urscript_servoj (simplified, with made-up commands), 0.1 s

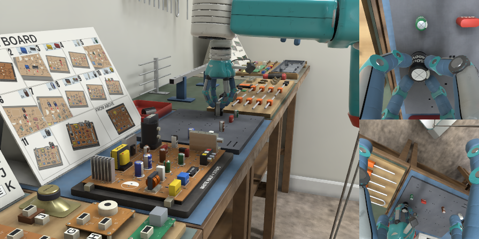R joints 107 17 -54 102 105 -105 21, 286 49 211, 0 0 -100, 0 100 0, 126, tips 0 -73 123, 72 0 123, 0 72 123, -72 0 123. L joints 87 50 -79 97 -88 82 -144, 487 172 27, 0 0 -100, -88 47 0, 23, tips 0 18 123, 21 0 123, 0 -19 123, -20 0 123. Torso joints 335. Base. Camera -154 1114 296, 62 -74 -27, -77 -64 0
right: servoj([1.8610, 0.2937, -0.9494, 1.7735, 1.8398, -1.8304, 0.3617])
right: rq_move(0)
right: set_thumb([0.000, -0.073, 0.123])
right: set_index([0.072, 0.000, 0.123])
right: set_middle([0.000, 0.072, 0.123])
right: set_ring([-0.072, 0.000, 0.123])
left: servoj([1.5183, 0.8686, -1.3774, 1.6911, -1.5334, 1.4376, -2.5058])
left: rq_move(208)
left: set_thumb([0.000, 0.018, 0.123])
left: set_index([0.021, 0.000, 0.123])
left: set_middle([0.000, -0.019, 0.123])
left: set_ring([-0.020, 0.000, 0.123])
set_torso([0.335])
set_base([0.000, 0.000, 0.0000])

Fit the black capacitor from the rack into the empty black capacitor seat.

right: servoj([1.8600, 0.2937, -0.9501, 1.7740, 1.8389, -1.8298, 0.3615])
left: servoj([1.5177, 0.8681, -1.3779, 1.6903, -1.5339, 1.4369, -2.5062])
left: rq_move(216)
left: set_thumb([0.000, 0.017, 0.123])
left: set_index([0.015, 0.000, 0.123])
left: set_middle([0.000, -0.018, 0.123])
left: set_ring([-0.014, 0.000, 0.123])
set_base([0.000, 0.000, -0.0001])
